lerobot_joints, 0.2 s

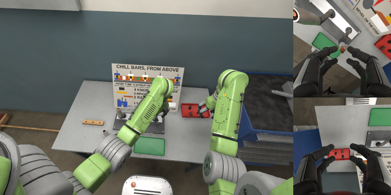R joints 12 -23 82 54 119 149 16, 464 -281 1041, 0 0 -100, -1 100 0, 39, tips 18 -27 146, 18 28 146, -18 28 147, -18 -27 146. L joints -30 -6 60 52 130 135 -71, 463 -28 980, 0 0 -100, 64 -77 0, 23, tips 19 20 146, 18 -19 146, -18 -19 146, -18 20 146. Torso joints 830. Base. Head 5 55. Camera 105 5 1666, 57 5 -82, 9 -100 0
{"right_j1.pos": 12.3, "right_j2.pos": -23.3, "right_j3.pos": 82.4, "right_j4.pos": 54.2, "right_j5.pos": 118.7, "right_j6.pos": 149.4, "right_j7.pos": 16.1, "right_grip.pos": 31, "right_thumb_x.pos": 18.1, "right_thumb_y.pos": -27.2, "right_thumb_z.pos": 146.2, "right_index_x.pos": 18.4, "right_index_y.pos": 27.9, "right_index_z.pos": 146.4, "right_middle_x.pos": -18.4, "right_middle_y.pos": 27.9, "right_middle_z.pos": 146.6, "right_ring_x.pos": -18.4, "right_ring_y.pos": -27.5, "right_ring_z.pos": 146.4, "left_j1.pos": -30.5, "left_j2.pos": -6.0, "left_j3.pos": 60.4, "left_j4.pos": 52.0, "left_j5.pos": 129.5, "left_j6.pos": 135.5, "left_j7.pos": -70.5, "left_grip.pos": 18, "left_thumb_x.pos": 18.8, "left_thumb_y.pos": 19.9, "left_thumb_z.pos": 146.3, "left_index_x.pos": 18.4, "left_index_y.pos": -19.3, "left_index_z.pos": 146.2, "left_middle_x.pos": -18.4, "left_middle_y.pos": -19.3, "left_middle_z.pos": 146.4, "left_ring_x.pos": -18.4, "left_ring_y.pos": 20.0, "left_ring_z.pos": 146.4, "t1.pos": 829.6, "forward.pos": 0.0, "left.pos": 0.0, "turn_left.pos": 0.0, "pan.pos": 4.9, "tilt.pos": 54.9}

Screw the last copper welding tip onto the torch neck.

{"right_j1.pos": 12.3, "right_j2.pos": -23.3, "right_j3.pos": 82.4, "right_j4.pos": 54.1, "right_j5.pos": 118.7, "right_j6.pos": 149.4, "right_j7.pos": 16.1, "right_grip.pos": 31, "right_thumb_x.pos": 18.1, "right_thumb_y.pos": -26.4, "right_thumb_z.pos": 146.1, "right_index_x.pos": 18.4, "right_index_y.pos": 27.6, "right_index_z.pos": 146.4, "right_middle_x.pos": -18.4, "right_middle_y.pos": 28.1, "right_middle_z.pos": 146.6, "right_ring_x.pos": -18.4, "right_ring_y.pos": -27.7, "right_ring_z.pos": 146.4, "left_j1.pos": -30.6, "left_j2.pos": -4.8, "left_j3.pos": 58.6, "left_j4.pos": 53.2, "left_j5.pos": 128.8, "left_j6.pos": 136.4, "left_j7.pos": -61.5, "left_grip.pos": 19, "left_thumb_x.pos": 18.8, "left_thumb_y.pos": 19.2, "left_thumb_z.pos": 146.0, "left_index_x.pos": 18.4, "left_index_y.pos": -19.0, "left_index_z.pos": 146.3, "left_middle_x.pos": -18.4, "left_middle_y.pos": -18.9, "left_middle_z.pos": 145.9, "left_ring_x.pos": -18.4, "left_ring_y.pos": 20.1, "left_ring_z.pos": 146.3, "t1.pos": 829.6, "forward.pos": 0.1, "left.pos": 0.0, "turn_left.pos": 0.0, "pan.pos": 5.0, "tilt.pos": 54.9}
